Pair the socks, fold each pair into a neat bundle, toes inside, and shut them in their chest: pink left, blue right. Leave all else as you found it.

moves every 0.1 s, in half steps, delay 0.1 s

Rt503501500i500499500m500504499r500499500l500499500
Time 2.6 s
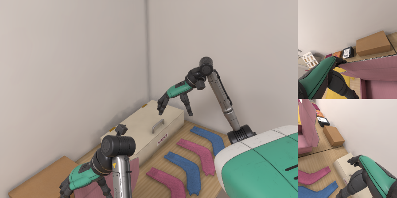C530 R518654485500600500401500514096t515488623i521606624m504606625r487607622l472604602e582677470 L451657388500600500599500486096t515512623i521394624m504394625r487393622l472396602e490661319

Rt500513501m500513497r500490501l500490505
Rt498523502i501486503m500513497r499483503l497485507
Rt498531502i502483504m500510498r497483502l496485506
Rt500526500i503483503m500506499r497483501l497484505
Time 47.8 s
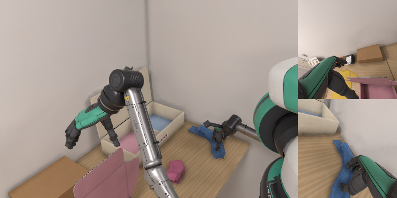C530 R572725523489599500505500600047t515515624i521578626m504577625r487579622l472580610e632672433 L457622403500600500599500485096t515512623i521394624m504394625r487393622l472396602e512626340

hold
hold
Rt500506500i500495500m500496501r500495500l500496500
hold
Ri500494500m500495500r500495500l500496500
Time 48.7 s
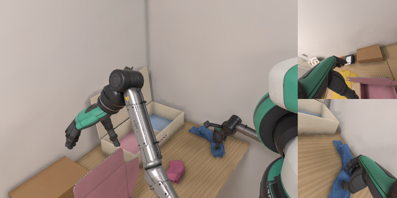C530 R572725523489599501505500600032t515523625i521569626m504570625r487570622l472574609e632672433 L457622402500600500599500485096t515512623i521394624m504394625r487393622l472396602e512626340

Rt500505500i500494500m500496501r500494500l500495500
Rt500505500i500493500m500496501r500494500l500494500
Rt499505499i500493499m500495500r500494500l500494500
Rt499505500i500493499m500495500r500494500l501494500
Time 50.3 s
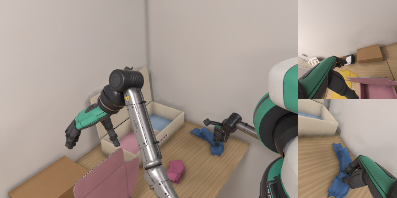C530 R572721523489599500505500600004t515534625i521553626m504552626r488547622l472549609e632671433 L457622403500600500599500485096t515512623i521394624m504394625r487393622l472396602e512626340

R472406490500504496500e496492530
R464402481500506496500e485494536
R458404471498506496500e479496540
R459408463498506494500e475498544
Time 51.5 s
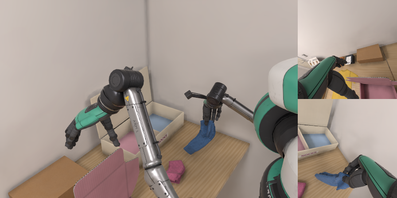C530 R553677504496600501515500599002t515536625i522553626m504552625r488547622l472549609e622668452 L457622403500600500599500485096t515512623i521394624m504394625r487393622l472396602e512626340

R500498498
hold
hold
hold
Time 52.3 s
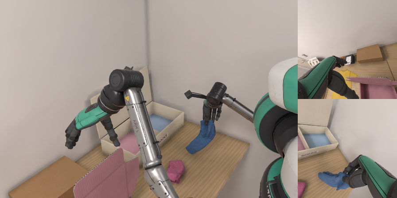C530 R553677504496600500515500599002t515536625i522553626m504552625r488547622l472549609e622668452 L457622403500600500599500485096t515512623i521394624m504394625r487393622l472396602e512626340

R496512490
R492530476500500502500
R494546492502500504500
R500554526
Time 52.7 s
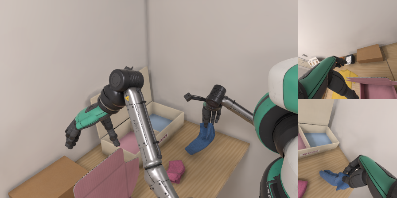C530 R552680501496600500515500599002t515536625i522553626m504552625r488547622l472549609e623669450 L457622403500600500599500485096t515512623i521394624m504394625r487393622l472396602e512626340

R499552552500500504500
R499550564500500504500
R497544570502500504500e494496512
R495538574502500504500
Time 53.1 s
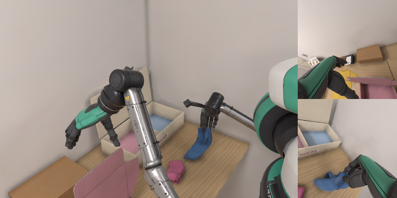C530 R552691510494600500514501599002t515536625i522553626m504552625r488547622l472549609e624670448 L457622403500600500599500485096t515512623i521394624m504394625r487393622l472396602e512626340

R495534574502500504500
R495534574502500504500
R491534556502500504500
R486536530502500504500
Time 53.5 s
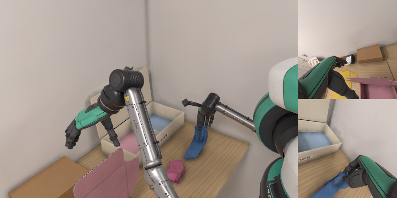C530 R551700526491600501514501599002t515536625i522553626m504552625r488547622l472549609e620669452 L457622403500600500599500485096t515512623i521394624m504394625r487393622l472396602e512626340

R478536490
R473534454e500512482
R473530436502504502500e502514476
R475528434500508500500
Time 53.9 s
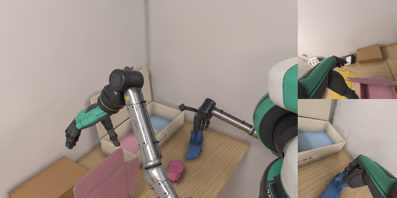C530 R546708525490599501514500599002t515536625i522553626m504552625r488547622l472549609e618671451 L457622403500600500599500485096t515512623i521394624m504394625r487393622l472396602e512626340

R477530438500512500500
R479532446500516500500
R485534456500516500500
R489532466498514500500
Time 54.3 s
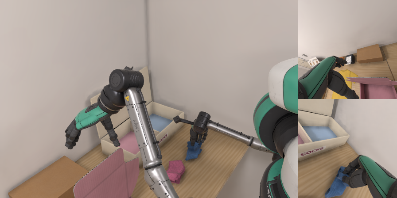C530 R542714512490599503523499597002t515536625i522553626m504552625r488547622l472549609e616675445 L457622403500600500599500485096t515512623i521394624m504394625r487393622l472396602e512626340

R494524478498510500500
hold
hold
R502500500
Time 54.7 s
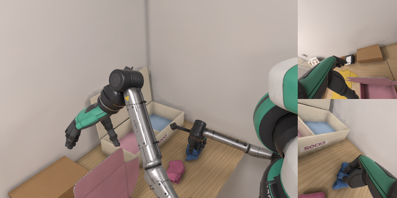C530 R540719507490599503530500595002t515536625i522553626m504553625r488547622l472549609e613678442 L457622403500600500599500485096t515512623i521394624m504394625r487393622l472396602e512626340

Rm501495498
Rt501512497i499496499m500503501r498507502l498507502
R500496500t500486502i500521503m500520503r497529504l495526504
Rt500461501i500543501m500540502r499548501l499542499
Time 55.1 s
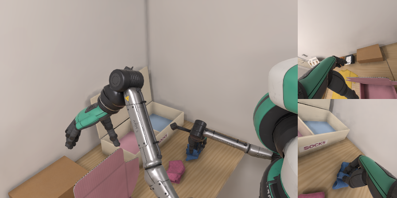C530 R540719507490599503530500595004t515537625i522555627m504556626r487552623l471553610e614678442 L457622403500600500599500485096t515512623i521394624m504394625r487393622l472396602e512626340

R498496500t500455499i499539500m500542499r501544498l501539494
R498494500i499529496l503522494
R500492500i499512497m500513497r501511497l503509496
R502474500l502508496
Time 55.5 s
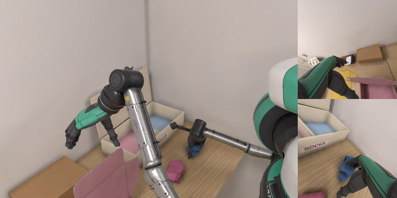C530 R540718507490599503530500595090t515493625i521598627m504599626r487600623l470595607e613678442 L457622403500600500599500485096t515512623i521394624m504394625r487393622l472396602e512626340

R502452500e504492514
R494438494500488498500
R486434484502472498500
R480450474502458498500
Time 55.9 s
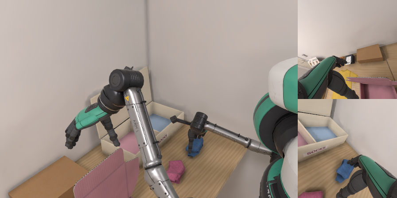C530 R539708506490599503524500597095t515491624i521600626m504602625r487603622l472602604e614676445 L457622403500600500599500485096t515512623i521394624m504394625r487393622l472396602e512626340

R477470468502452496500
R473486466500450496500
R473496466500448498500e532478515
R475500466502446498500
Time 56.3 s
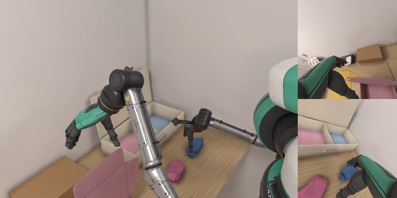C530 R534702499492600501489499599095t515491624i521600626m504602625r487603622l472602604e619673447 L457622403500600500599500485096t515512623i521394624m504394625r487393622l472396602e512626340

R475500464502444496500
R473500466502446496500
R473502468500446498500
R475502466500446498500
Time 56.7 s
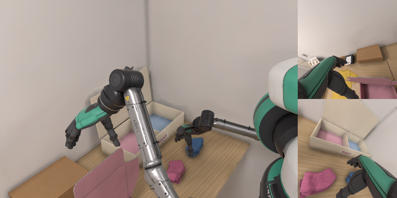C530 R528702492495600500450498587095t515491624i521600626m504602625r487603622l472602604e625668451 L457622403500600500599500485096t515512623i521394624m504394625r487393622l472396602e512626340

R475500466502446498500e514466530
R475502466502448498500
R475506466500448498500
R476518470500452498500
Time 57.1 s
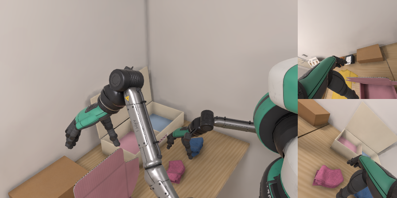C530 R523703484498600500420498560095t515491624i521600626m504602625r487603622l472602604e628661457 L457622403500600500599500485096t515512623i521394624m504394625r487393622l472396602e512626340

R478532472500456498500
R484546480500468498500
R492556488500482498500
R498558496500492500500
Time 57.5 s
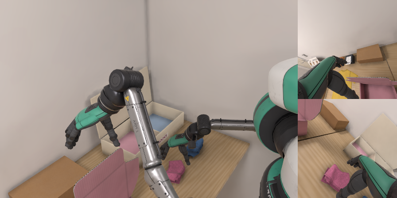C530 R519711479500600500407500535095t515491624i521600626m504602625r487603622l472602604e626657462 L457622403500600500599500485096t515512623i521394624m504394625r487393622l472396602e512626340

R500556498
R500552498
R500546500
R500532500
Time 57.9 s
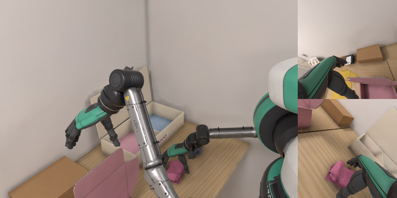C530 R518723479500600500406500533095t515491624i521600626m504602625r487603622l472602604e624660461 L457622403500600500599500485096t515512623i521394624m504394625r487393622l472396602e512626340

R502514500
hold
hold
Rt500502500i500503499m500499500r501499500l500499501
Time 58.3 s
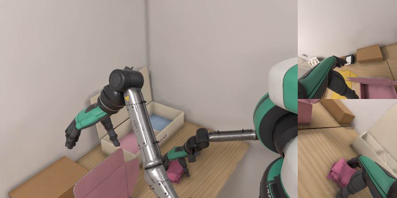C530 R519726479500600500406500534095t515491624i521600626m504602625r487603622l472602604e624661460 L457622403500600500599500485096t515512623i521394624m504394625r487393622l472396602e512626340

Rt500508500i500498499m500493500r501494500l500495503
Rt500513500i500492499m500488500r500488500l500491504
Rt500512500i500493499m500488500r500488500l500491504
Rt500512500i500495498m500488500r500489500l500490503
Rt500513500i500494499m500488500r500488500l500488501
